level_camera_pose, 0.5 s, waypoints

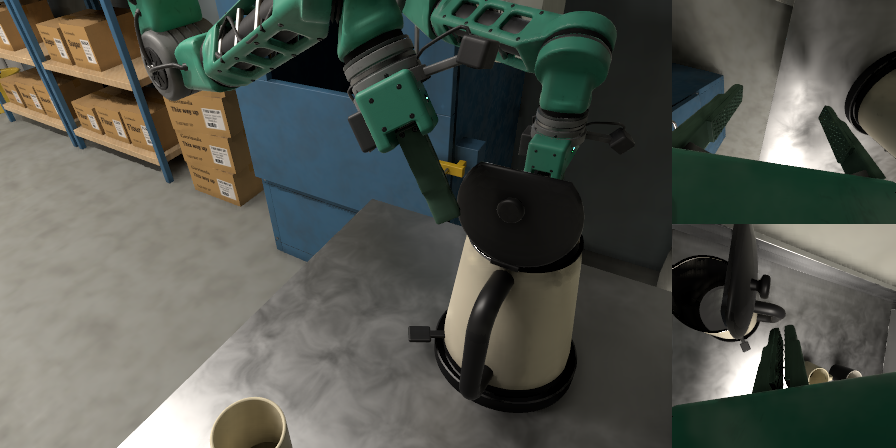R 82 280 351, 36 82 -44, -20 -40 -90, 5. L 279 468 605, 0 100 0, -57 0 -82, 104. Camera 1442, -6 61 79, 100 9 0
R520570338536582456480460410005 L570617401500600500443500418104

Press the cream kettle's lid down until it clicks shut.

R524567337539580454483458411001
